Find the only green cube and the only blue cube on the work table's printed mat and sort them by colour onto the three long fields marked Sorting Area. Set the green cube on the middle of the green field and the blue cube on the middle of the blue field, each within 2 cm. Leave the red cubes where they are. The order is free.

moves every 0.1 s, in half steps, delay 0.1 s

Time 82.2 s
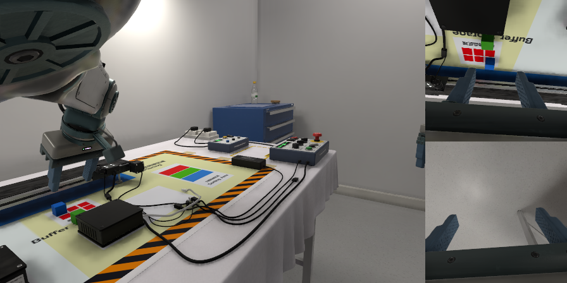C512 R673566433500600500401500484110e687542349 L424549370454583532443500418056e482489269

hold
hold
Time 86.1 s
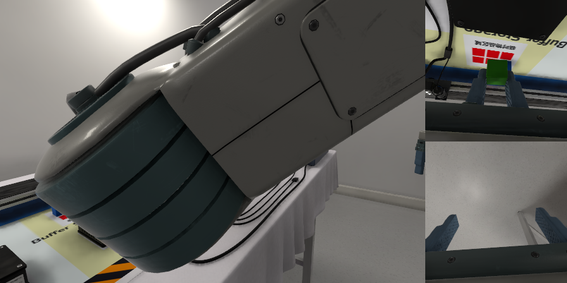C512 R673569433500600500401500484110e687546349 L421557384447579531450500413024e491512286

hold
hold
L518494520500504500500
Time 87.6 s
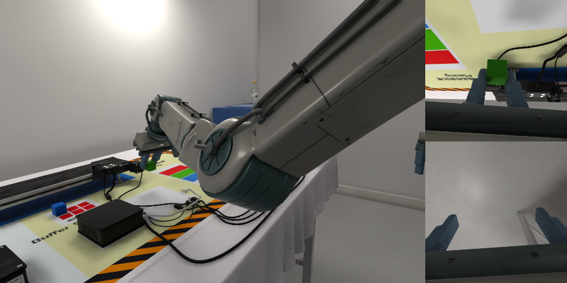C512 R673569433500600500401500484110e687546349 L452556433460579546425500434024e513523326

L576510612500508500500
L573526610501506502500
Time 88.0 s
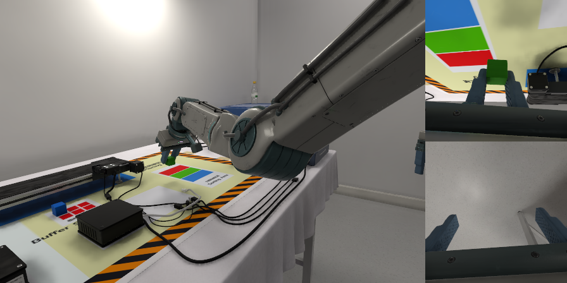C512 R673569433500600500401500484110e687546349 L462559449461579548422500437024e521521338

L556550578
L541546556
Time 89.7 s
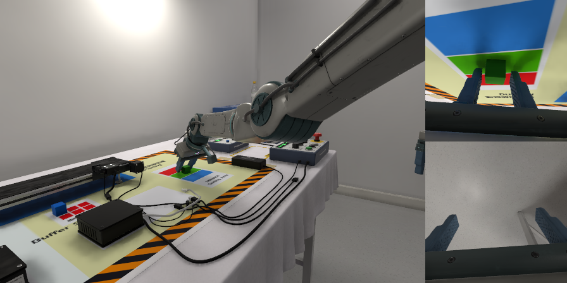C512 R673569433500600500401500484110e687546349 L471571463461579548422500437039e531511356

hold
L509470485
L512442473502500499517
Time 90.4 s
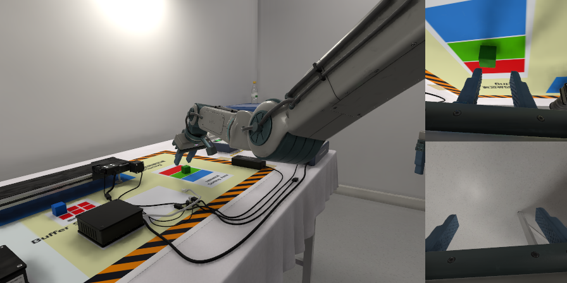C512 R673569433500600500401500484110e687546349 L469560455461578548422500437039e526521343

L411472389497496499500
L406482387497494499500
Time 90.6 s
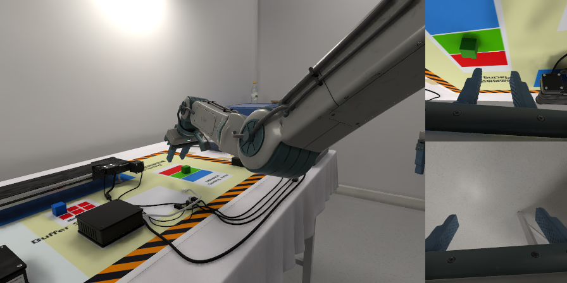C512 R673569433500600500401500484110e687546349 L463556446461579547423500436039e520522336

L405488385499494498500
L405488385499492498500
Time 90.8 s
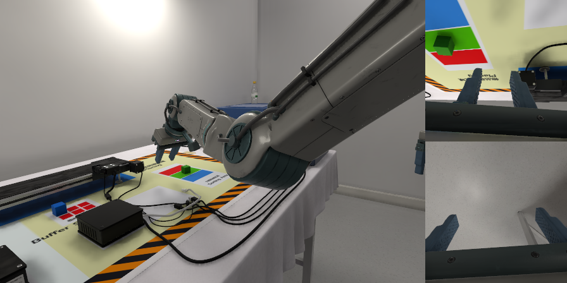C512 R673569433500600500401500484110e687546349 L455555437461579546424500435056e514523328

L405488385499490498500
L405488385497490499500
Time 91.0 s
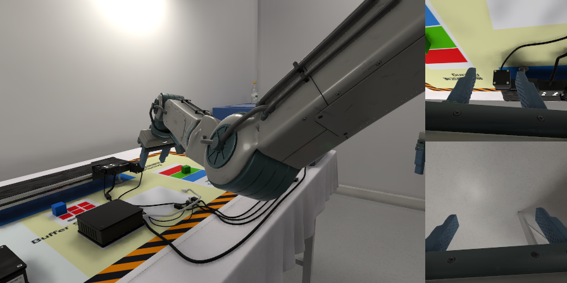C512 R673569433500600500401500484110e687546349 L447555428460580545425500434056e508522320

L404488383497488497500
L404488383497486497500
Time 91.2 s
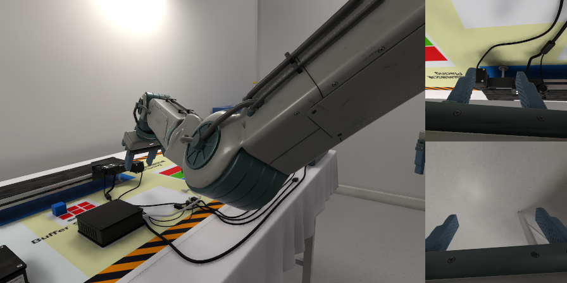C512 R673569433500600500401500484110e687546349 L439554419459580544427500431056e502519313

L404488383497486497500
L405488385497486497500
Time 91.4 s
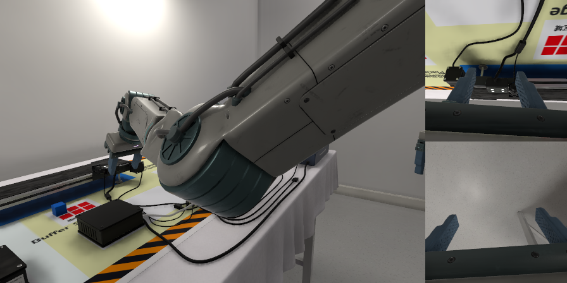C512 R673569433500600500401500484110e687546349 L431554410458581541430500428056e497516306

L406488387497484497500
L409488390497484497500
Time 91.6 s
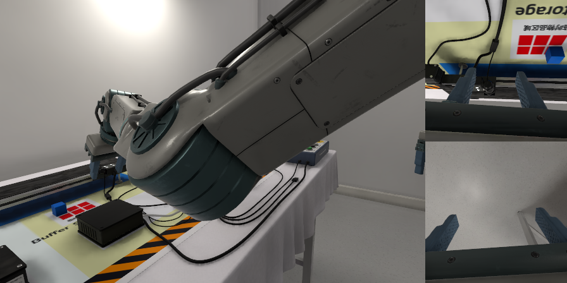C512 R673569433500600500401500484110e687546349 L423553400457582539433500426056e493512300

L422488404497486497500
L439488425499490498500
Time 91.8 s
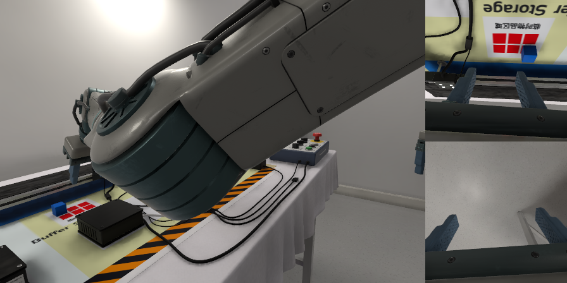C512 R673569433500600500401500484110e687546349 L416553392456582536436500423056e490509295

L462490451
L482492475500496500500
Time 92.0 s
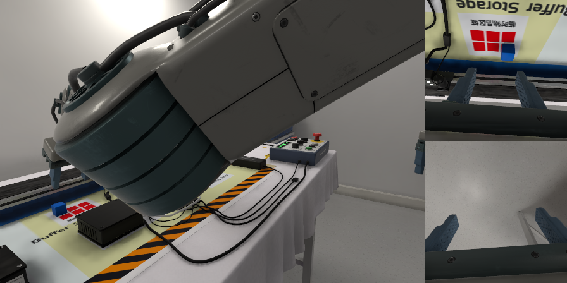C512 R673569433500600500401500484110e687546349 L411552386456583535438500421056e488506292

L495494489
hold
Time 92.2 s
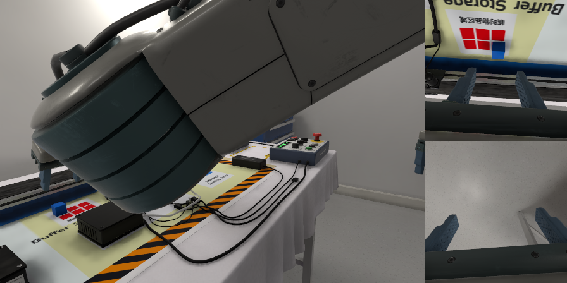C512 R673569433500600500401500484110e687546349 L409552384456583534439501421056e488506292

hold
hold
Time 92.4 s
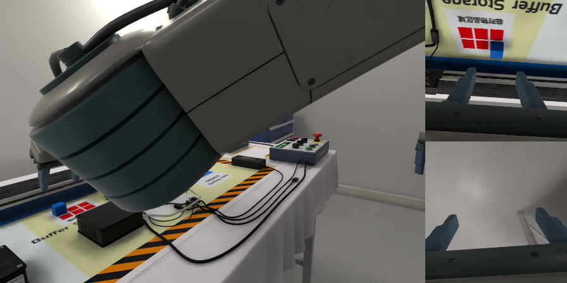C512 R673569433500600500401500484110e687546349 L409552384456583534439500420056e488506292

L492522506
L480550514
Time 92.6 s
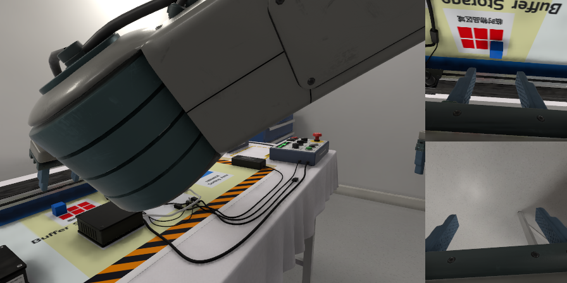C512 R673569433500600500401500484110e687546349 L409552384456583534440500420056e488506292

L472578522
L470590525
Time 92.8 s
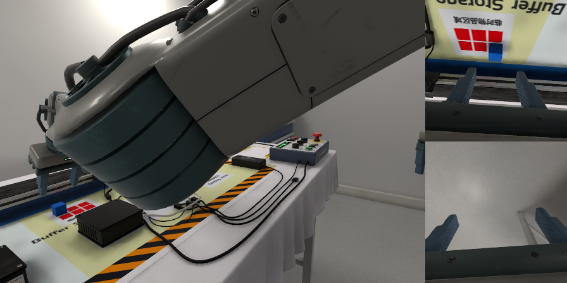C512 R673569433500600500401500484110e687546349 L406558386456583534439500420056e490508298

L473582523
L482564517
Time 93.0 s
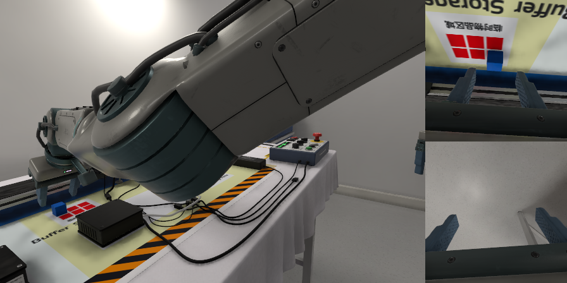C512 R673569433500600500401500484110e687546349 L403566388456583534439501420056e492509305

L492536510
L497516503
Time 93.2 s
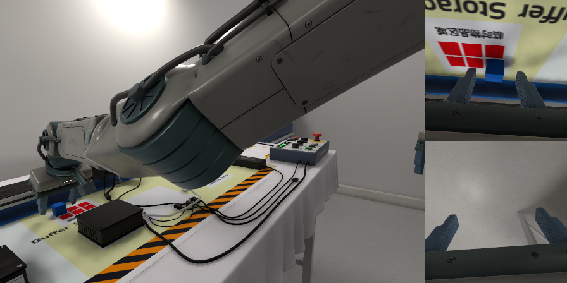C512 R673569433500600500401500484110e687546349 L402570389456583534439501420056e494509310

hold
L502498499500500500460
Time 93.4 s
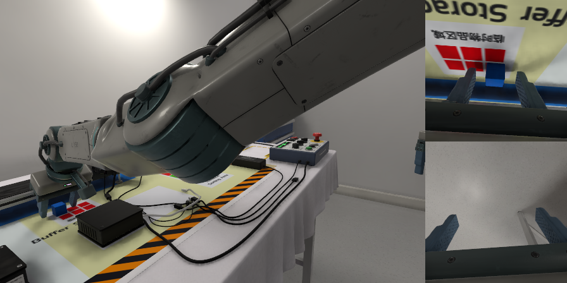C512 R673569433500600500401500484110e687546349 L402571389456583534439500420056e494509311

L502496499500498500460
L504496498500498500460
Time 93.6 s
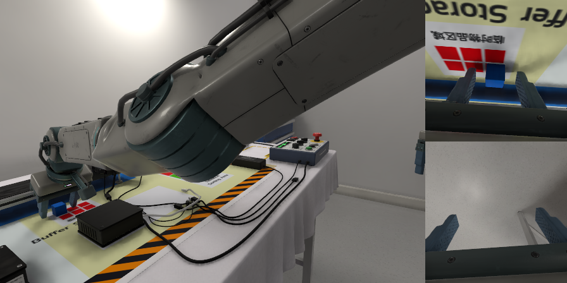C512 R673569433500600500401500484110e687546349 L402571389456583534440500420048e494509312

L504496498500500500466
hold
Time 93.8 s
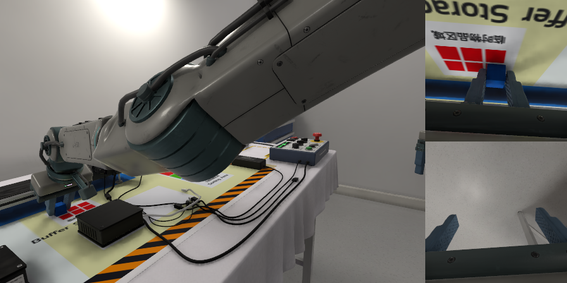C512 R673569433500600500401500484110e687546349 L402571389456583534440500420024e494509312

hold
L501492497
L505478497
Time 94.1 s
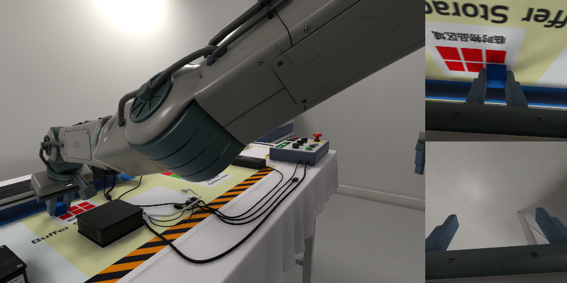C512 R673569433500600500401500484110e687546349 L402571389456583534440500420024e494509312

L510458498
L518440501
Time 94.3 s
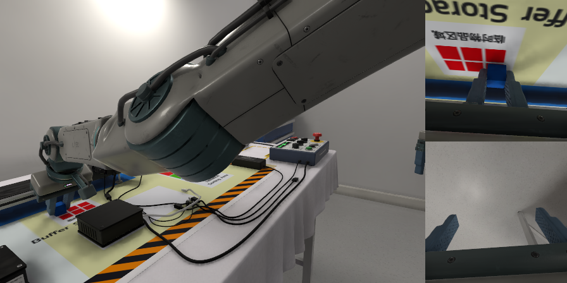C512 R673569433500600500401500484110e687546349 L402570389456583534440500420024e494509310

L525430506
L527436512
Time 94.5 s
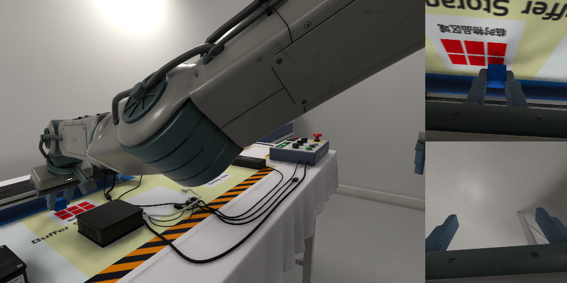C512 R673569433500600500401500484110e687546349 L403565390456583534440500420024e493509307

L526448512
L518468510
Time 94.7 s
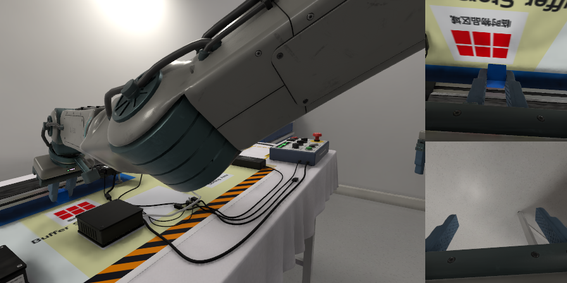C512 R673569433500600500401500484110e687546349 L405560391456583534440500420024e492509305

L511482504
hold
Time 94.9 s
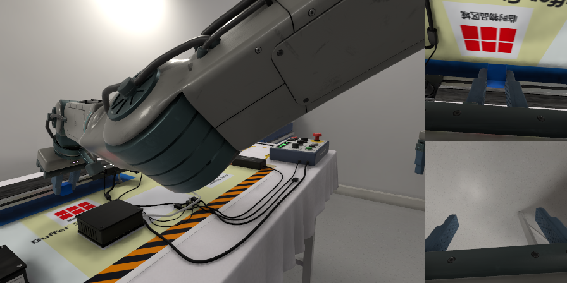C512 R673569433500600500401500484110e687546349 L407558391456583534440500420024e492509305

hold
hold
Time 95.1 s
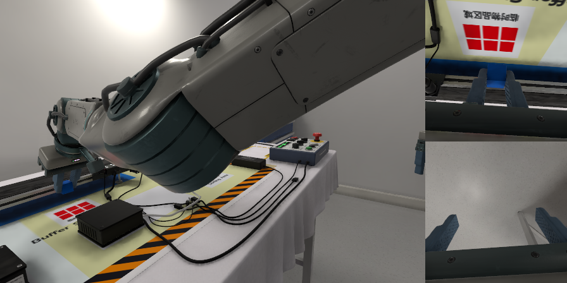C512 R673569433500600500401500484110e687546349 L407558392456583534440500420024e492509305

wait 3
L503496501
hold
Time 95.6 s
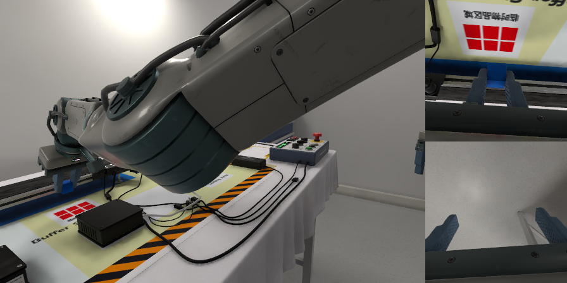C512 R673569433500600500401500484110e687546349 L407558392456583534440500420024e492509305

hold
hold
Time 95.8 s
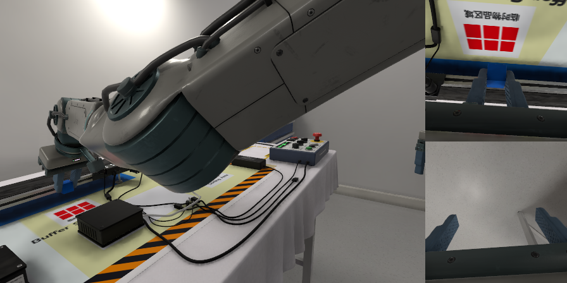C512 R673569433500600500401500484110e687546349 L407558392456583534440500420024e492509305

hold
L531494510
L560492525
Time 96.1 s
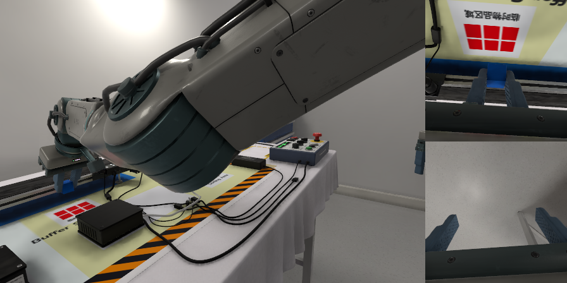C512 R673569433500600500401500484110e687546349 L407558392456583534440500420024e492509305

L594492542498498501500
L616492555
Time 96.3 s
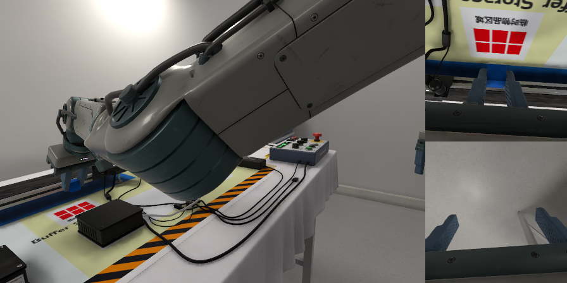C512 R673569433500600500401500484110e687546349 L412557394456583534440500420024e493510304

L626492563500498500500
L630492568
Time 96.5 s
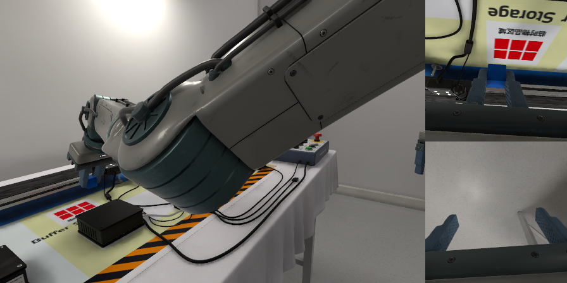C512 R673569433500600500401500484110e687546349 L424557400455583533440500420024e496516305

L628494573
L626494576500498500500
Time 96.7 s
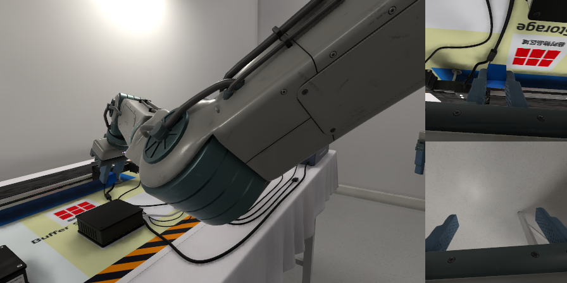C512 R673569433500600500401500484110e687546349 L434557406455583533440500420024e500520307

L620492583
L615492592
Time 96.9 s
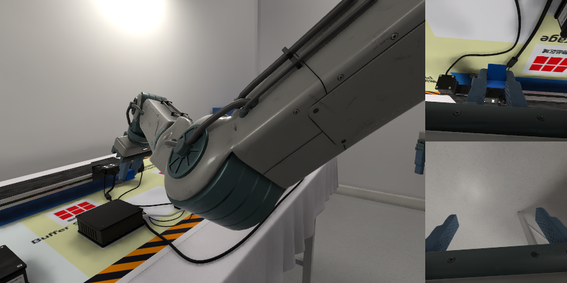C512 R673569433500600500401500484110e687546349 L444557413455583533441500419024e506523313

L608490600
L602492607501498502500
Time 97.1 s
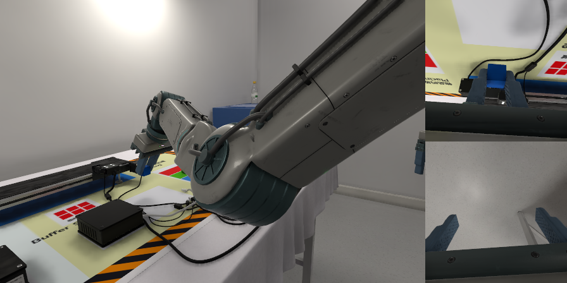C512 R673569433500600500401500484110e687546349 L453556421455583533441500419024e512526320

L598498611
L598506611
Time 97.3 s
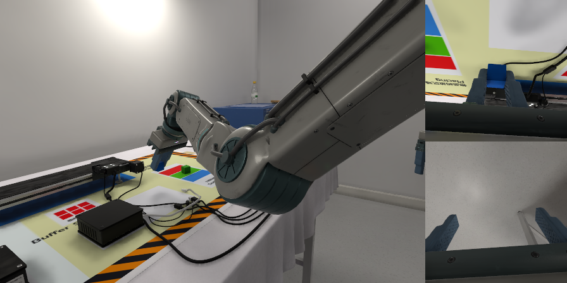C512 R673569433500600500401500484110e687546349 L461556430455583532442500419024e519527329

L600520606
L598536598
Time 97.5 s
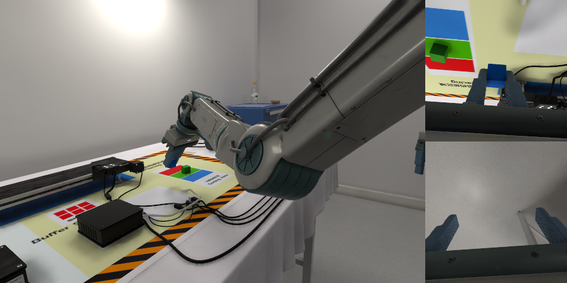C512 R673569433500600500401500484110e687546349 L468558439454583532442500419024e526526337

L593548583
L585554569
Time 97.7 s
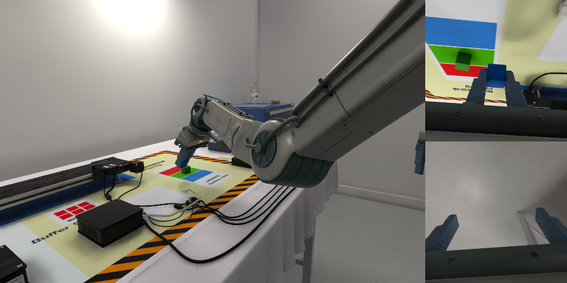C512 R673569433500600500401500484110e687546349 L476562446454583532442499419024e533525344

L565552549
L546544534
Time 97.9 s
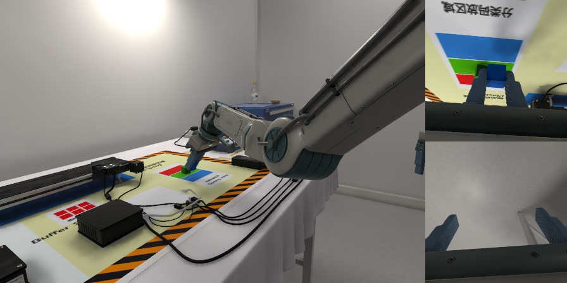C512 R673569433500600500401500484110e687546349 L482567451454583532442499419024e538524348

L526532519
L512518508502500499515
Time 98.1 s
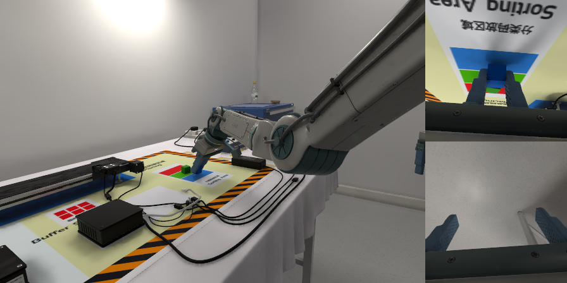C512 R673569433500600500401500484110e687546349 L484570453454583532442499419024e540524349

L505508502
hold
